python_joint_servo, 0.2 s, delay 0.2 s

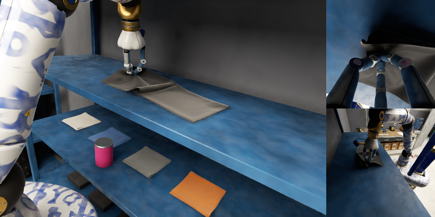R joints -37 18 35 74 -10 78 124, 290 454 1259, 7 23 -97, 59 -79 -14, 0, tips 0 -7 148, 8 5 148, -6 5 147. Torso joints 591. Camera 295 -276 1424, 15 91 -39, 99 -13 10
arm.servo_j([-0.637, 0.321, 0.611, 1.285, -0.170, 1.353, 2.161])
arm.gripper.move(0.000)
arm.move_thumb(0.000, -0.007, 0.148)
arm.move_index(0.008, 0.005, 0.148)
arm.move_middle(-0.006, 0.005, 0.147)
torso.move(0.591)

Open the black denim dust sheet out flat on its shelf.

arm.servo_j([-0.697, 0.350, 0.575, 1.254, -0.198, 1.204, 2.362])
arm.gripper.move(0.053)
arm.move_thumb(0.000, 0.028, 0.120)
arm.move_index(-0.032, -0.018, 0.107)
arm.move_middle(0.033, -0.019, 0.106)
